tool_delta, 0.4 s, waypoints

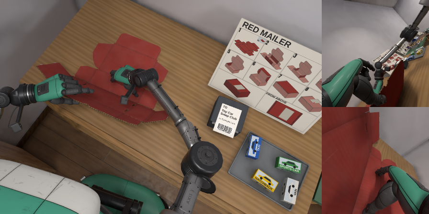R -134 946 432, -2 100 3, -81 -3 58, 96, tips 15 -13 123, 23 106 124, 6 108 125, -10 40 66, -22 39 60. L -241 760 311, 70 70 14, -68 72 -14, 52, tips 15 -1 124, 15 -92 125, 6 -44 74, -10 -40 66, -21 -39 59. Base. Camera 960, 1 94 34, 100 -2 0

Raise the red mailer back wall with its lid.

R500497516503501500494t501505502i500500501m499497502r500500500l500500500 L536558517507500500498t499499500i500501500m500500500r500500500l500500500 B500500500
